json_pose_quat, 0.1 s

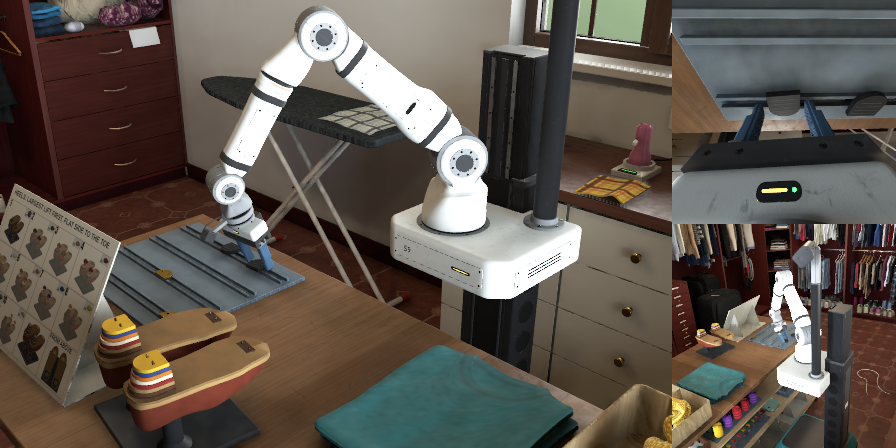R 403 -287 36, -35 -3 -94, 9 -100 0, 56. Base. Camera 1305 980 806, -61 -68 -41, -74 68 -2
{"arm": {"position": [0.403, -0.287, 0.036], "rotation": [0.006, 0.983, 0.045, -0.177], "gripper": 0.056}, "base": [0.000, 0.000, 0.000]}

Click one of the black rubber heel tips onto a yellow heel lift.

{"arm": {"position": [0.404, -0.287, 0.035], "gripper": 0.016}}
